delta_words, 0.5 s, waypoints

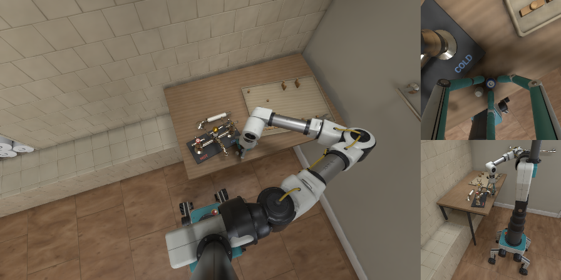R 177 1038 336, 1 100 0, 70 0 -71, 34, tips 0 -24 199, 20 12 199, -20 12 200. Base. Camera 1816, 0 93 36, 100 0 0

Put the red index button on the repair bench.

R left 24 up 151 away 1 cw 5 open 2i500500500m499500500 B500500500
